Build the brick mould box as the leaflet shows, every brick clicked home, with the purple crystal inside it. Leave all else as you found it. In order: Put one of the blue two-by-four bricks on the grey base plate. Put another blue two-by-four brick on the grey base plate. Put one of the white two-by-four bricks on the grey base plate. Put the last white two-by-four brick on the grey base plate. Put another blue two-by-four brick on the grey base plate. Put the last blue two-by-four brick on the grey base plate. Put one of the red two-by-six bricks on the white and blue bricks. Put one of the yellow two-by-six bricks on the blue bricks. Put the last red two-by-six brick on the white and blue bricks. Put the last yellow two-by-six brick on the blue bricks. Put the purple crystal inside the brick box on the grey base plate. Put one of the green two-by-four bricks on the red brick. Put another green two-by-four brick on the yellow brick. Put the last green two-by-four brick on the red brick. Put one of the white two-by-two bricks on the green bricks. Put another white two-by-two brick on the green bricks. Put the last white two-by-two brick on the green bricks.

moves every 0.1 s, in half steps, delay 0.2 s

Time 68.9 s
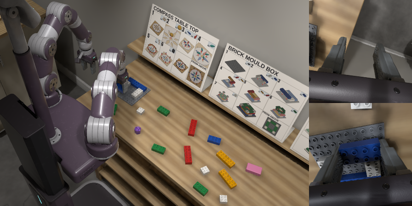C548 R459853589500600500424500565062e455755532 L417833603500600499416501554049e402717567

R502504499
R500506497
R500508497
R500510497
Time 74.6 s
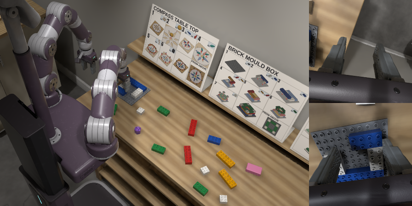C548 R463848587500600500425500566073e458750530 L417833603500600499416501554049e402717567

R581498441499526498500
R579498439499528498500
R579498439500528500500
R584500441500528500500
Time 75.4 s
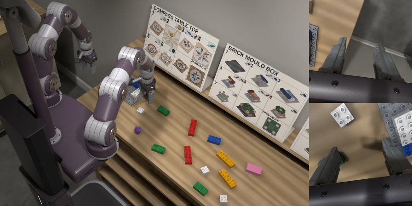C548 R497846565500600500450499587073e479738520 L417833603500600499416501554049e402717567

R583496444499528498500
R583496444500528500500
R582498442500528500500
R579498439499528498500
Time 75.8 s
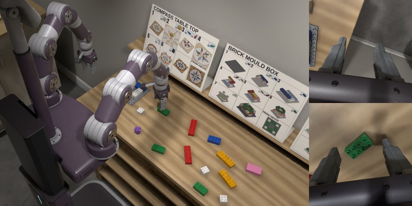C548 R515846553500600500469500595073e489737514 L417833603500600499416501554049e402717567

R578498441499528498500
R576500442499528498500
R578500441499528498500
R581500441500528500500
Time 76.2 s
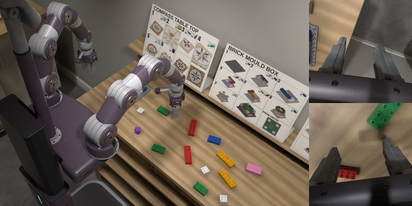C548 R532846542500600500489500599073e499738506 L417833603500600499416501554049e402717567

R579502439500528500500
R578504441500528497500
R577500439500528497500
R574498439499528498500
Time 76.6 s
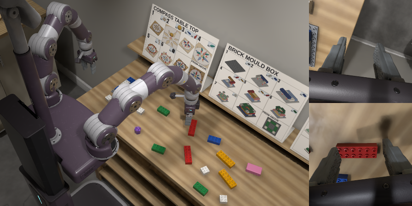C548 R550846529499600500511500599073e509742498 L417833603500600499416501554049e402717567

R575498440499526498500
R575500440499522498500
R564508449500514497500
R548520461
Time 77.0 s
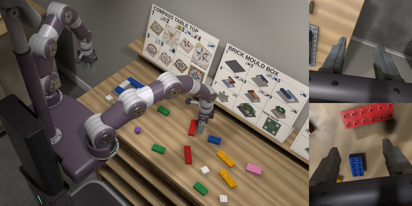C548 R566846517499600500531500595073e517748490 L417833603500600499416501554049e402717567

R529528478
R510530493499500498500
R499518498
R497506500
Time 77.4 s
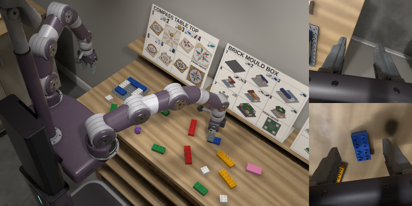C548 R577850508500600500537500593073e523757485 L417833603500600499416500554049e402717567

hold
hold
hold
hold
hold
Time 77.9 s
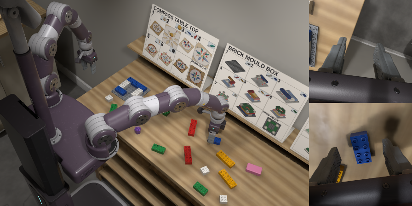C548 R578853508500600500537500593073e523759485 L417833603500600499416500554049e402717567

R496496501
hold
R497498500
hold
hold
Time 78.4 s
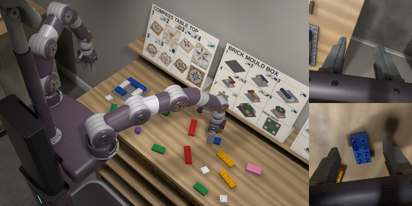C548 R577853509500600500537500593073e523759485 L417833603500600499416500554049e402717567

R499504498500500500475
R499510498
R499518498
R499524498
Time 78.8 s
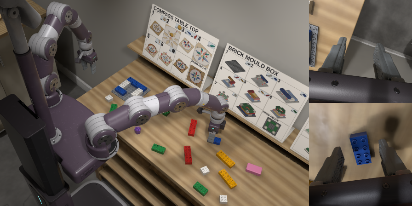C548 R577854509500600500537500593049e523760485 L417833603500600499416500554049e402717567

R498526497501498502500
R499522498
R497518500
R497510500
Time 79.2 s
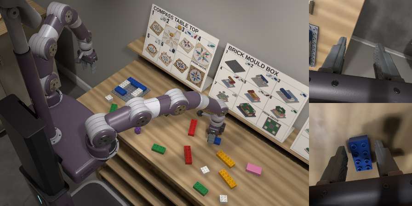C548 R578859508499600500536500593048e524764485 L417833603500600499416500554049e402717567

R499504498
hold
hold
hold
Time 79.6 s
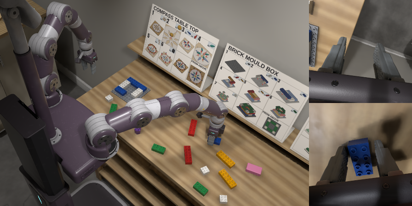C548 R578862508499600500536500593048e524767485 L417833603500600499416500554049e402717567

R494498499
R491498502
hold
hold
hold
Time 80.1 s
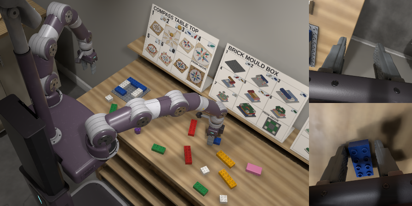C548 R577862509499600500536500593048e524767485 L417833603500600499416500554049e402717567

R499498498502500499460
R499498498502500499460
R498496497500500500466
hold
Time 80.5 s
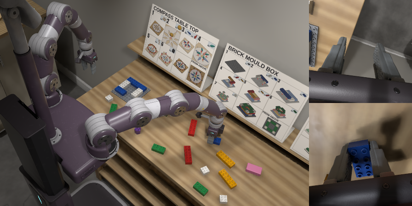C548 R577862509500600501536499593031e524766485 L417833603500600499416500554049e402717567

R497498500
hold
hold
hold
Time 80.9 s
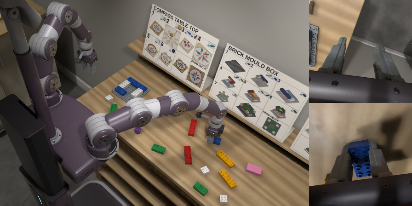C548 R577862509499600500536500593031e524766485 L417833603500600499416500554049e402717567

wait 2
R499480498
R496462501
R485444507
R469440516
R443456531500504500500
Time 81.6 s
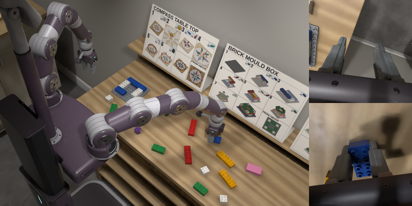C548 R576857509500600501536500593031e523759486 L417833603500600499416500554049e402717567

R421478545500508500500
R413492551498508501500
R413496551500508503500
R410498551501508502500
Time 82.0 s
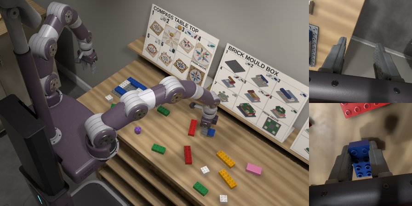C548 R564849516501600500539499592031e516746491 L417833603500600499416500554049e402717567

R409498552501508502500
R411498555501510502500
R413500561500510500500
R415500563500508500500
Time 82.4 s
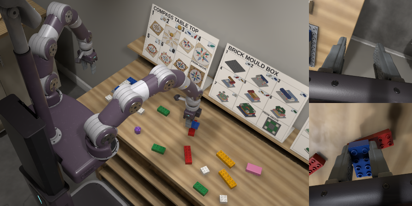C548 R545849527501600500545499589031e506740499 L417833603500600499416500554049e402717567

R415498560501508502500
R417498559501508502500
R418498560501508502500
R417498563501508502500
